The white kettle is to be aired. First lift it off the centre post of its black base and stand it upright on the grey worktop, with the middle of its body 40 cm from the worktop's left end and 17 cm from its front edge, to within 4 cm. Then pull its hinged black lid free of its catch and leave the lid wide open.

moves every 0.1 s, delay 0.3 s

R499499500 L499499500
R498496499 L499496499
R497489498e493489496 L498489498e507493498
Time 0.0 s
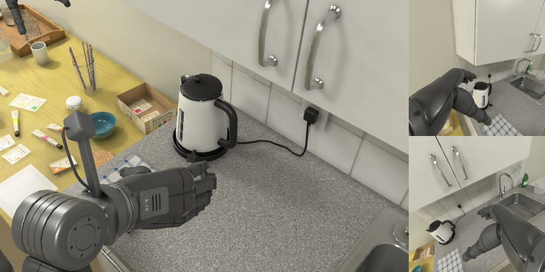C544 R485618355491561578600504509096t515488623i521606624m504606625r487607622l472604602e456652270 L406620473559567455422533447096t515512623i521394624m504394625r487393622l472396602e332670478

R497481497501500499500e488478492 L497480497501500499500e510486496
R497473497e486470491 L496473497e510478494
R498470498e488467495 L497470498e510474493
R499471500e490467497 L499471500e508473492
R500475502e492470496 L501476501e505476494
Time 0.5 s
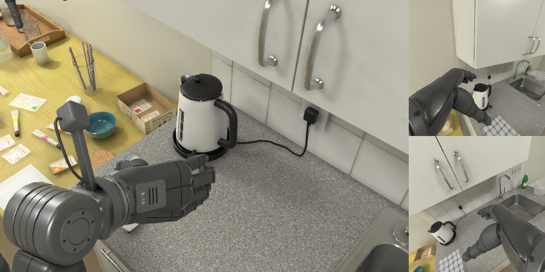C544 R484613354491561579600503509096t515488623i521606624m504606625r487607622l472604602e454648268 L405614473559567456422534447096t515512623i521394624m504394625r487393622l472396602e334667477

R501478502e494473496 L501478502e504478495
R501478502e494473497 L501478502e504478495
R501478501e494473498 L501479502e505478495
R501479502e495474498 L502481502e506480495
R502483502499500501500e497477497 L502484502499500501500e506483497
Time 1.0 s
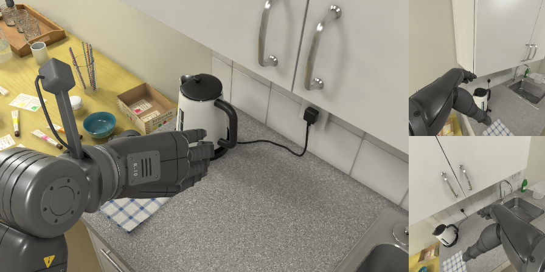C544 R484599354491561579600503509096t515488623i521606624m504606625r487607622l472604602e449632266 L405601472560567456422534447096t515512623i521394624m504394625r487393622l472396602e338654474

R502491502e499483496 L502491503e505490499
R502497502 Le504497500
hold
hold
hold
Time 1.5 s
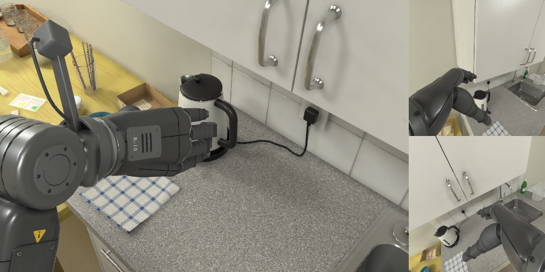C544 R485592355490561578599504509096t515488623i521606624m504606625r487607622l472604602e447621265 L405594473559567455422533447096t515512623i521394624m504394625r487393622l472396602e340645472

hold
Rt501500500i500501500
Rt520512503i501507497m500504500r500501500
Rt550542495i502517492m500514497r499509497l499502499
Rt558571477i504531479m500534488r498516493l495508495
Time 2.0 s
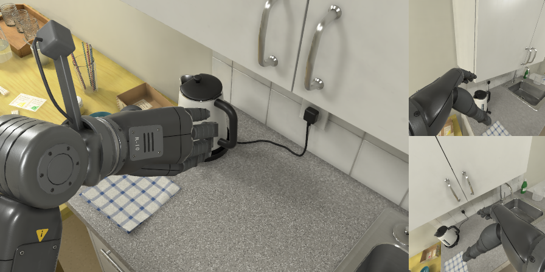C544 R485592355490561578600504509096t515488623i521606624m504606625r487607622l472604602e447620264 L406594473559567455422533447096t515512623i521394624m504394625r487393622l472396602e341645472

Rt532587458i504529478m500533485r496529483l491514489
Rt492576457i503519484m501527483l491514487
Ri502509491m501513489r497519485
Rt483517491m500508492l497505494
Rt494504498i500492505m500499500r499503496l498503497
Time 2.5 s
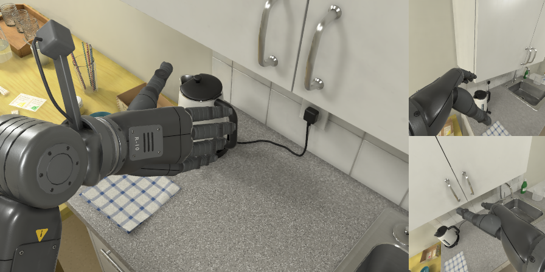C544 R485592355490561578600504509051t580572592i525635606m504642613r484632610l465615595e447620264 L406594473559567455422533447096t515512623i521394624m504394625r487393622l472396602e341645472

Rt501499501i498470512m500478513r501488508l499500499
Rt504496503i497451507m500451515r503464515l503481510
Rt503496504i498456497m500443504r504446508l506461509
Rt502497502r503455499l506459501
Rt502498500m500484495r501473492l504471493
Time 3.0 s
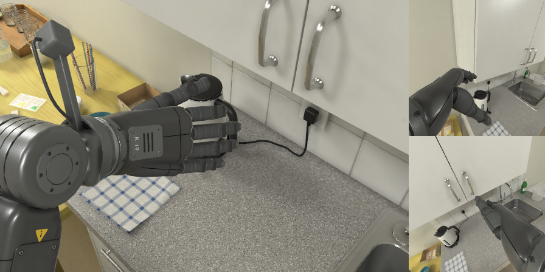C544 R485592355490561578600504509011t560601576i525617613m504636614r483635606l461619590e447620264 L406594473559567455422533447096t515512623i521394624m504394625r487393622l472396602e341645472

Rt502498501i500496497m500493496
Rt502498501l500495497
R500502501501500500500l500498499
R504512504504498500500
R509525507507496500500
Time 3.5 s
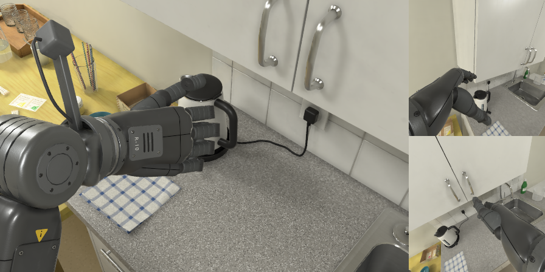C544 R485592355490561578600504509000t564596579i523581606m505585612r486579606l469570592e447620264 L406594473559567455422533447096t515512623i521394624m504394625r487393622l472396602e341645472

R515539511511494501500
R519548514514493501500
R521552519516492501500
R520552523516492501500
R519550526515492501500
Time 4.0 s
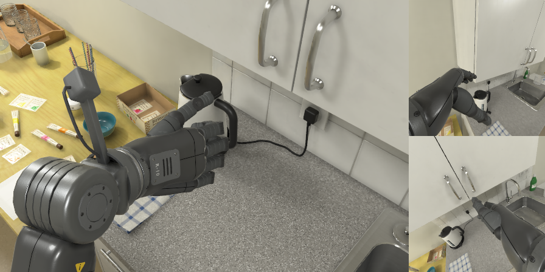C544 R489603358485552584599503515000t565595580i523581605m505584611r486579606l468569591e453631261 L405594473559567455422533447096t515512623i521394624m504394625r487393622l472396602e341645472

R519548528514492501500
R519546530513492501500
R519545533513492501500
R519543535512493501500e505530510
R519541536512494501500
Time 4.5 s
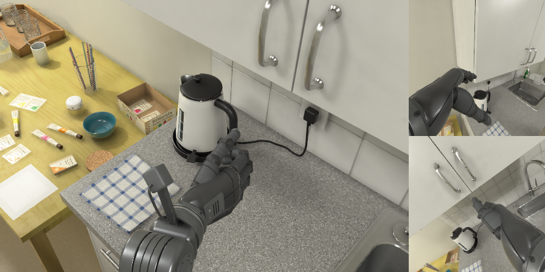C544 R499628370472529592596499529000t565595580i523581605m504584611r486579606l468569591e469666264 L406594473559567455422533447096t515512623i521394624m504394625r487393622l472396602e341645472

R519539537511494501500
R519537540510494502500
R519535542509495502500
R518534544508495501500
R517532545507495501500
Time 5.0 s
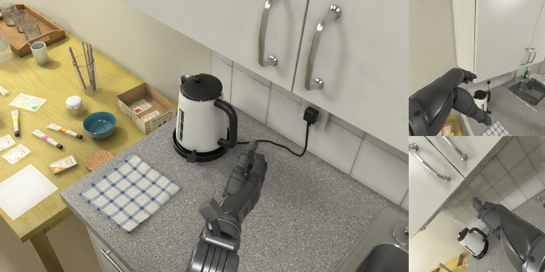C544 R508648388460509591591493540000t565595580i523581605m504584611r486579606l468569591e474684272 L406594473559567455422533447096t515512623i521394624m504394625r487393622l472396602e341645472

R516531546506496501500
R515529546505497502500
R514528546504497502500
R513527547503497502500
R513527548502497501500
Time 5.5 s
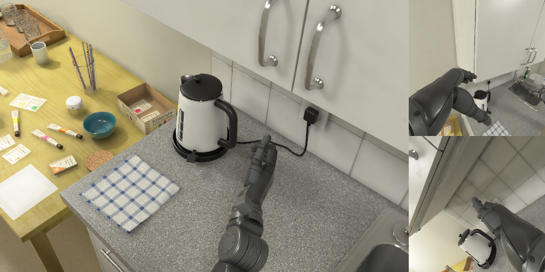C544 R517665411452497588587490548000t565595580i523581605m504584611r486579606l468569591e478706299 L406594474559567455422533447096t515512623i521394624m504394625r487393622l472396602e341645472

R513526548502498501500
R512526548501499502500
R511526549
R510524547499500502500
R509520540
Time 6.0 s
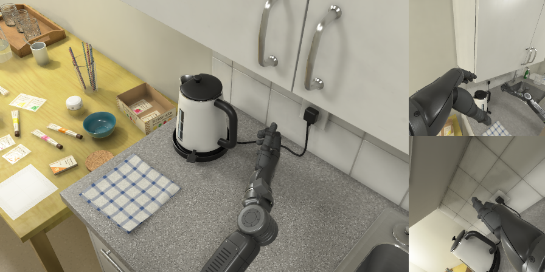C544 R523679435447491584585490552000t565595580i523581605m504584611r486579606l468569591e476713328 L406594474559567455422533447096t515512623i521394624m504394625r487393622l472396602e341645472

R507516531498500501500
R505511521
R503507513
R501503505499500501500
hold
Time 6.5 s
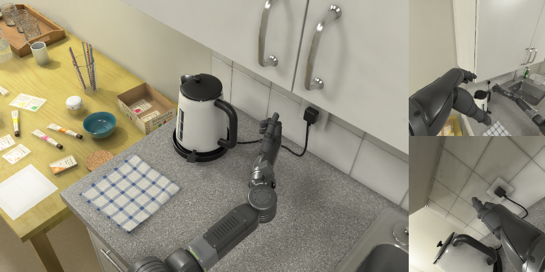C544 R528690455446491584584493554000t565595580i523581605m504584611r486579606l468569591e473705352 L406594474559567455422533447096t515512623i521394624m504394625r487393622l472396602e341645472

R500499499
hold
hold
hold
hold
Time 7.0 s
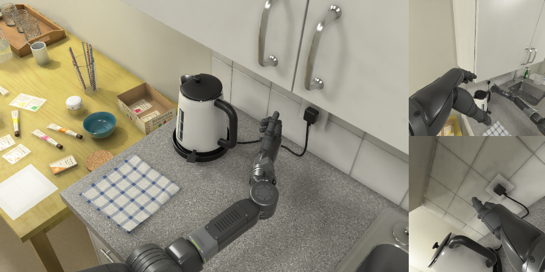C544 R528691458446492584584494554000t565595580i523581605m504584611r486579606l468569591e472701357 L406594474559567455422533447096t515512623i521394624m504394625r487393622l472396602e341645472

R499498498
R498497497
hold
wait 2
R490500509
R481502520
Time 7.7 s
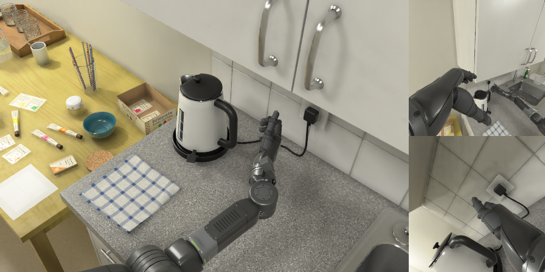C544 R528691458446492584584494554000t565595580i523581605m504584611r486579606l468569591e472701356 L406594474559567455422533447096t515512623i521394624m504394625r487393622l472396602e341645472

R475503528
R475503528
R473501526
R471501522
R473499513e492514499
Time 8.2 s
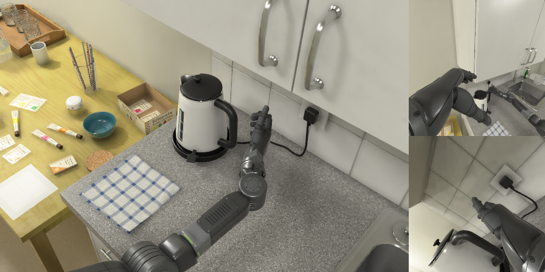C544 R521692466446491584584494554000t565595580i523581605m504584611r486579606l468569591e470703360 L406594474559567455422533447096t515512623i521394624m504394625r487393622l472396602e341645472

R478500503e496516492
R485499492e500517485
R488500487e500518483
R491500484
R493500486 L500499498
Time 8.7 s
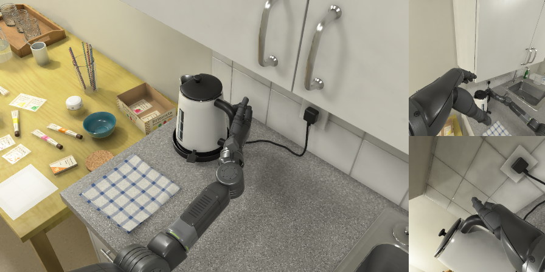C544 R509693474446492584584494554000t565595580i523581605m504584611r486579606l468569591e465708361 L405594474559567455422533447096t515512623i521394624m504394625r487393622l472396602e341645472

R495499490
R497499495
Rl500499499
Ri499492496m500491496r501492496
Ri499480486m500478485r501479485
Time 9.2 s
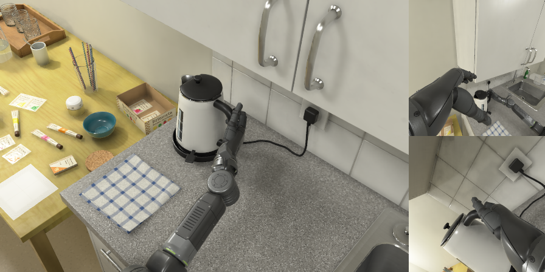C544 R505693468446492584584494554000t565595580i523581605m504584611r486579606l468569591e465715353 L406594474559567455422533447096t515512623i521394624m504394625r487393622l472396602e341645472

R500499499500500500500i499477479m501475476r501476477
Rm501479474r501481475
Ri501499499m499499499r500499499l500495496
Rt498501500i500499498m500499499r500499499
Rt496502499m500499498r500499498l501496497
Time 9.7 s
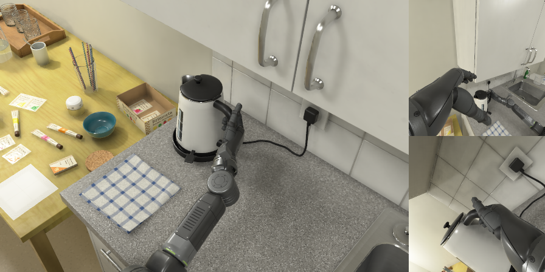C544 R505694469446492583584494554000t565595580i522558588m506559591r488555586l469569591e465715353 L406594474559567455422533447096t515512623i521394624m504394625r487393622l472396602e341645472

Ri501498497m500498497r500498497l501496498
Rt496502499i501498496m500498496r500498497l501496497
R500497497503500502500t495502499i500498496m500498496r500499497l500496497
R500494496506500503500l500497498
R501492496507500503500t496501499i500498496m500498496r500499497
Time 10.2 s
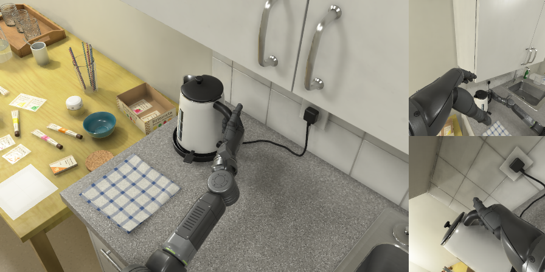C544 R505694469446492584584494554000t561597579i522555585m505555586r488552581l469562586e465715354 L405594474559567455422533447096t515512623i521394624m504394625r487393622l472396602e341645472

R501489496508501503500i500498496r500499497l500498499
R501484496508501504500t498501500m500499496r500499497
R501478496508501504500i500498496m500499496r500499497
R500471496506500503500m500499496r500499497l500498499
R499469496i500498496m500499496r500499497
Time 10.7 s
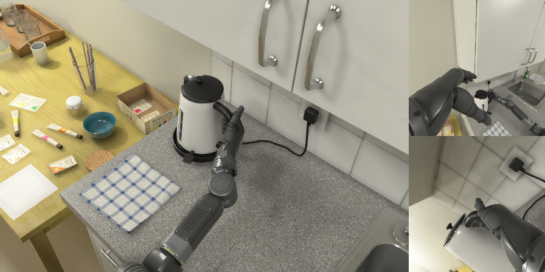C544 R505692468446483583584492553000t555599578i522552583m505552581r488550576l469559583e462717356 L406594474559567455422533447096t515512623i521394624m504394625r487393622l472396602e341645472

R498469498i500498496m500499496r500499497l501499499
R499476498503500502500m500499496r500499497l501499499
R498483499i500499496m500499496
Ri500499496r500500497l500499499
Rm500499497r500500498l500499499
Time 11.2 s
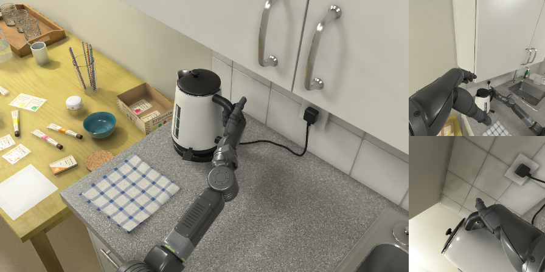C544 R506682468447479582584492553000t554600578i522548581m505548577r488547573l470557582e463715356 L406594474559567455422533447096t515512623i521394624m504394625r487393622l472396602e341645472

R499495498503500502500i500499497r500500498
Ri500499497m500500497r500500498l500499499
Rm500500497r500500498
Rr500500498
R499495495i500500497m500500497
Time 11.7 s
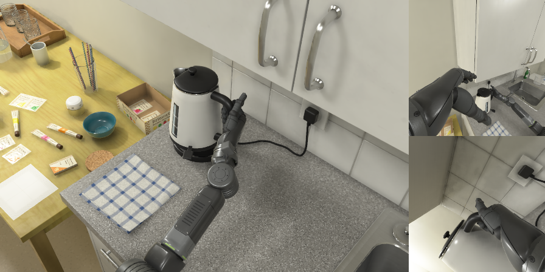C544 R506680468447477581584491553000t554600578i522546580m505546576r488545571l470556580e464715356 L406594474559567455422533447096t515512623i521394624m504394625r487393622l472396602e341645472

R500494487r500500498
R502492475i500500497
R504491463
R504489453i500500497m500500498e513510458
R504489445e513509452
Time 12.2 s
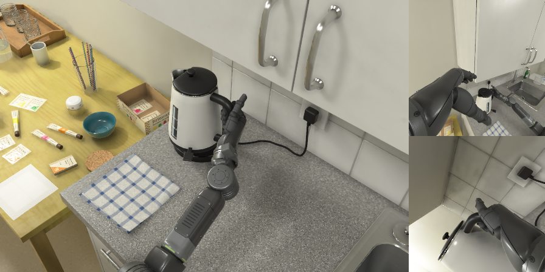C544 R506680465447476581585491553000t554600578i522545579m505545575r488544571l470555580e464716355 L406594474559567455422533447096t515512623i521394624m504394625r487393622l472396602e341645472

R505490441e509509450
R506492440502500502500i500500497e503510453
R505495440m500500498e499510454
R505498441502501501500r500500499e495509456
R505500440e491509457
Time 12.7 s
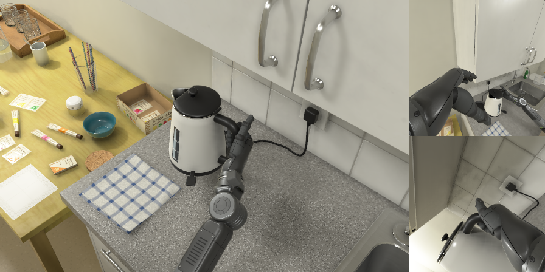C544 R509677441447477582585492552000t554600578i522544579m505544575r488543570l470555580e470720333 L406594474559567455422533447096t515512623i521394624m504394625r487393622l472396602e341645472

R505503441502501501500i500500497m500501498e488510459
R505507441502502502500r500500498e484511461
R505511443502503502500
R504514447502504501500
R503516455502504501500m500501498
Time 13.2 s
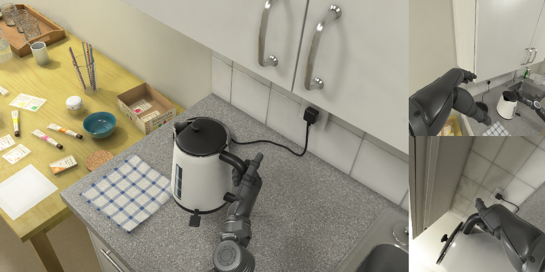C544 R512679412449477583586491550000t554600578i522543578m505543574r488543570l470555580e467725309 L406594474559567455422533447096t515512623i521394624m504394625r487393622l472396602e341645472

R502517466502504501500i500500497
R501516477502504502500m500501498
R500515487502503502500
R499513494m500501498
R499511498
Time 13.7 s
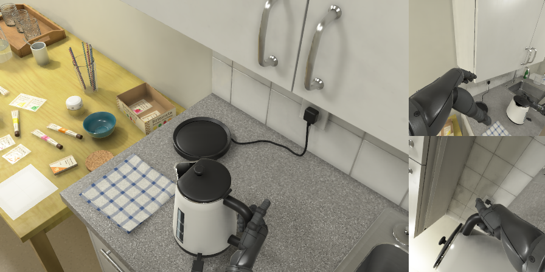C544 R514688389455477586589490544000t554600578i521543578m505543574r488542569l470555580e457730294 L406594473559567455422533447096t515512623i521394624m504394625r487393622l472396602e341645472

R499508500
R498505500
R498503500
R498501500
hold
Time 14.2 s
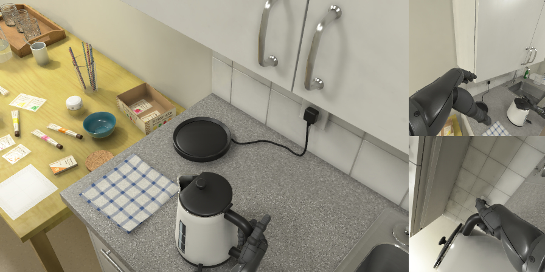C544 R515695387457476587590490542000t554600578i521542577m505542573r488542569l470555580e452734294 L406594474559567455422533447096t515512623i521394624m504394625r487393622l472396602e341645472

hold
hold
R499497500
hold
hold
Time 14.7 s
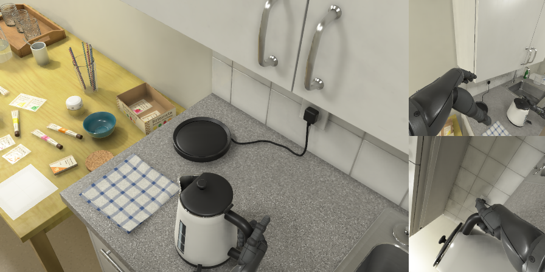C544 R515695387457477587590490542000t554600578i522543578m505543573r488542569l470555580e451735295 L406594474559567455422533447096t515512623i521394624m504394625r487393622l472396602e341645472

hold
R498499499501500500500i500500499m500501501r500501501
Rt504498501i500506509m500508514r500505512l500503503
R499499499501500500500t508497501i501521522m500527532r499519528l499506509
Rt509496501i502535523m500535532r499531531l499511510
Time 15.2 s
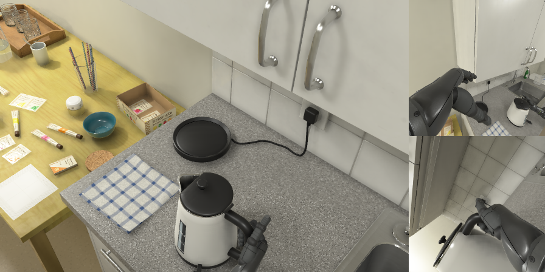C544 R515695387457477587590491542000t554600578i522543578m505543573r488542569l470555580e452734294 L406594474559567455422533447096t515512623i521394624m504394625r487393622l472396602e341646472

Ri502534516m500527519l499509506
Rt503498501i500519506m500514507r499515508l499507503
Ri500506501m500509502r499509503
Ri500499500
R502499497i500499500
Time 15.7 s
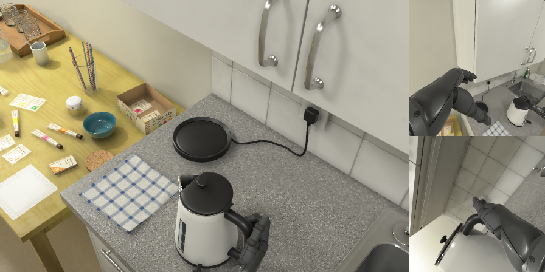C544 R515695387457477587590490542000t563596579i523579605m505577609r487572604l469566590e452735295 L406594473559567455422533447096t515512623i521394624m504394625r487393622l472396602e341645472

R511498490
R520495482498500499500
R524490479494498495500
R523485480489495492500
R518481485486494490500
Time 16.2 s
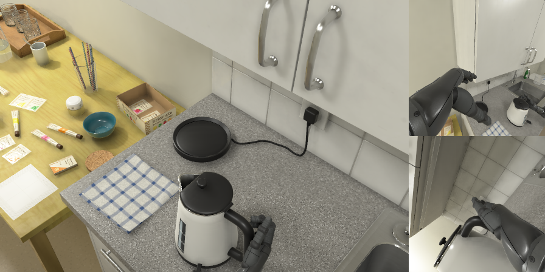C544 R518695385457476587590490542000t564595580i523580605m505584611r486579606l468569591e452734295 L406594474559567455422533447096t515512623i521394624m504394625r487393622l472396602e341646472

R512478488485494489500
R507476492485494489500
R503473495485493489500
R499473499484494489500
R495473502484494489500
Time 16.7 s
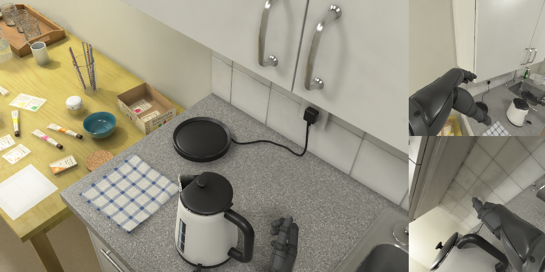C544 R527689377448501585584487552000t564595580i523580605m505584611r486579606l468569591e465721290 L406594473559567455422533447096t515512623i521394624m504394625r487393622l472396602e341645472

R490472505484494489500
R487472508485494490500
R483473511485495490500
R480475513485495489500
R477478515484495489500
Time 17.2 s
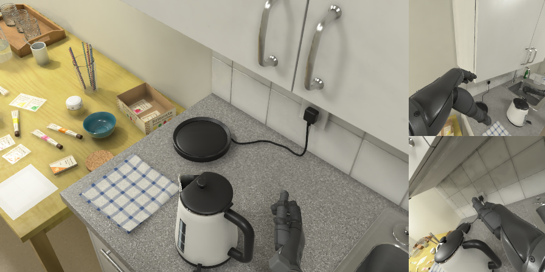C544 R525677377442533574575488565000t564595580i523580605m505584611r486579606l468569591e476703288 L406594473559567455422533447096t515512623i521394624m504394625r487393622l472396602e341645472

R474480518484494490500
R471484522484494490500
R471489523486495490500
R473494521488496491500
R480497515491497494500
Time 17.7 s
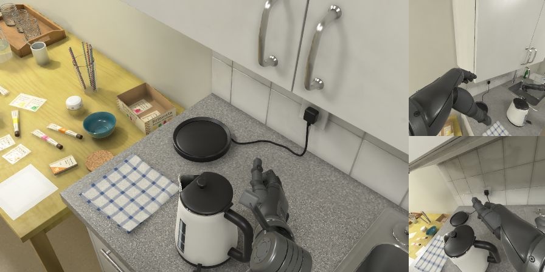C544 R515668383444561556567494574000t564595580i523580605m505584611r486579606l468569591e483689292 L406594473559567455422533447096t515512623i521394624m504394625r487393622l472396602e341645472

R489498507
hold
R499499499500500500500
hold
hold
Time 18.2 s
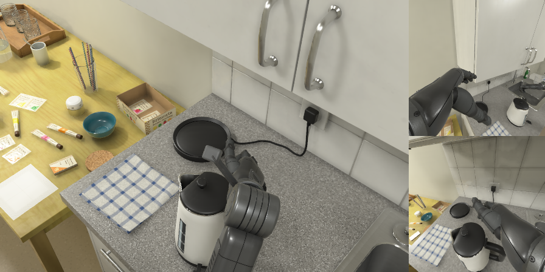C544 R506666391448575542563500578000t564595580i523580605m505584611r486579606l468569591e487684301 L406594474559567455422533447096t515512623i521394624m504394625r487393622l472396602e341645472

Rt505494503i499502504m500498500
Rt512471519i497508514m500488496r501492497l500497499
Rt501440536i495518518m500469482r501477489l503487496
Rt468417540i494517513m501466470r502467473l507476485
Rt446423524i495513504m501476471r503471469l508476474
Rt454451507i497506500m501490483r502486477l509486475
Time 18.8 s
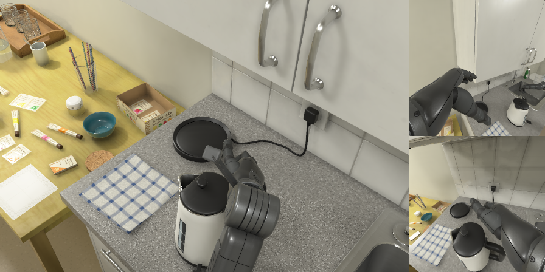C544 R506666391448575542563500578000t570587586i522584612m505580610r487577605l468568591e487684301 L406594474559567455422533447096t515512623i521394624m504394625r487393622l472396602e341645472

Rt477476497m501497493l505495485
Rt488491498m500499497r500499494l502499495
R498499500t493503500i500499500r500500496l501499498
R494506506500502500500t495511501i500493502
R489515512500504500500t499515501i500489501
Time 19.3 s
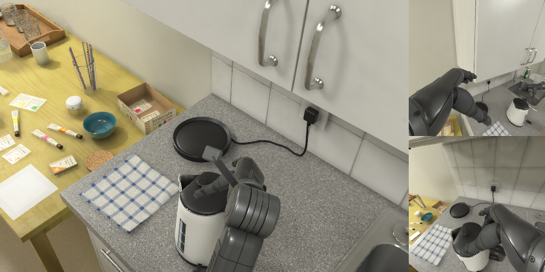C544 R506666391448575542563500578069t522491624i515605624m506544576r490541570l478540562e487684301 L406594474559567455422533447096t515512623i521394624m504394625r487393622l472396602e341645472

R485522515i500485501
R484522514i500488500e497509495
R486518512i500488500
R489514509t500502498i500489500
R492509506t500508500i500495500
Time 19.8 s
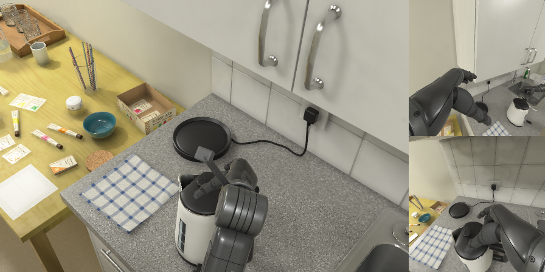C544 R503672394450575543565500576051t515502626i515593625m506544574r490540567l478539560e486687300 L406594474559567455422533447096t515512623i521394624m504394625r487393622l472396602e341645472

R494506503t500512500i500495500
R496502501t500503500i500496500r500500499
Ri500499500
Rt500502500i500499500
Ri500498500
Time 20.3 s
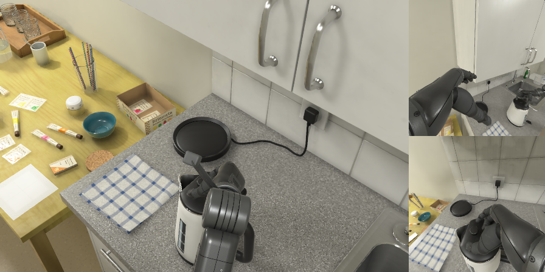C544 R498679399450575544565500576035t515511625i515579625m506544574r490540567l478539560e485690299 L406594474559567455422533447096t515512623i521394624m504394625r487393622l472396602e341645472

Rt500505500i500495500
Rt500505500i500495500
Rt500505500i500495500
Rt500504500i500495500
Rt500504500i500494500
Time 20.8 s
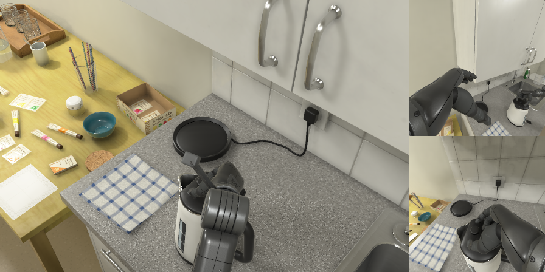C544 R498679399450575544565500576030t515515625i515575626m506544574r490540566l478539560e485690299 L406594474559567455422533447096t515512623i521394624m504394625r487393622l472396602e341645472

Rt500504500i500494500
R499499500t500505500i500494500
Rt499505500i500494500
Rt499505500i500494500
Rt499505500i500494500
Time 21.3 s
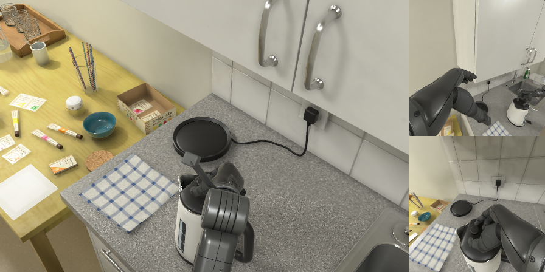C544 R498679399450575544565500576019t516522625i516567626m506544574r490540566l478539560e485690299 L406594474559567455422533447096t515512623i521394624m504394625r487393622l472396602e341645472

Rt500505500i500499500
Rt501504499i501494498
Rt501509497i502488496m500500498r500500498l501501498
Rt502514496i503483494m500500497r500500497
R499497499501500501500t501514496m500500497r500500497l501501497
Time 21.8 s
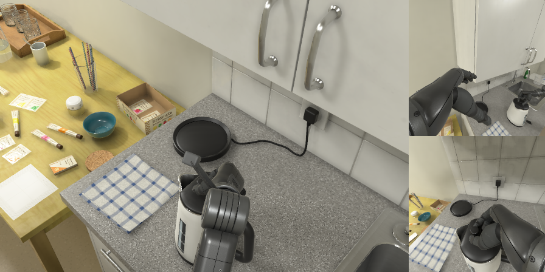C544 R498679399450575544565500576011t515527625i515562627m506544574r490540566l478539560e485690299 L406594474559567455422533447096t515512623i521394624m504394625r487393622l472396602e341645472

R500495498t501511497i502487496m500500497r500500497
R501491497503500502500t501512496i502486495m500500497r500500497l501500498
R503488495504500504500m500500497r500500497l500500498
R506485493505501506500t500512497m500500497r500500497l500500498
R508483491506500507500t500510498i502488496m500500497l500500498
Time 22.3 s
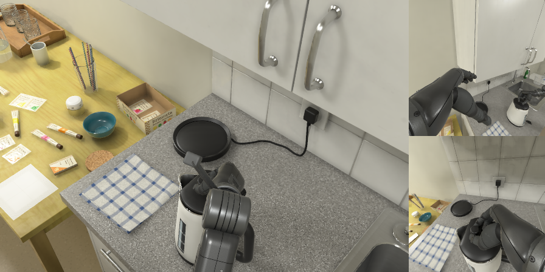C544 R498679399449574544565500576007t516530624i516559625m506544571r490540562l479540557e485690299 L406594474559567455422533447096t515512623i521394624m504394625r487393622l472396602e341645472

R511482488507500507500t499509498i501490497m500500497r500501497l500501498
R513484486508500508500t500507498i501491497m500500497l500501498
R516486484508500509500t500506499i501492498m500500497l500501498
R517489483508500509500t501507498i501491497r500501499
R517493483507500508500t501509498i501490497l500501499
